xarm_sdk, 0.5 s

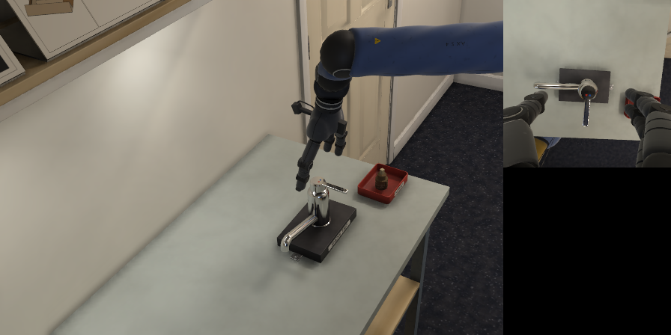R 824 -250 1083, 17 6 -98, 36 -93 1, 137, tips 0 -81 177, 15 77 179, -15 80 179. Camera -25 416 1896, 70 -39 -60, -56 -82 -10
arm.set_servo_cartesian([824.3, -250.1, 1082.6, 179.3, -10.5, 21.3])
arm.set_gripper_position(767)
arm.move_thumb(0.0, -81.3, 177.2)
arm.move_index(15.2, 76.8, 178.8)
arm.move_middle(-15.2, 80.5, 178.6)

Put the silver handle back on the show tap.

arm.set_servo_cartesian([792.6, -247.8, 1127.9, 180.2, -31.6, 21.2])
arm.set_gripper_position(850)
arm.move_thumb(0.0, -91.3, 177.0)
arm.move_index(15.2, 90.3, 177.8)
arm.move_middle(-15.2, 90.2, 178.4)
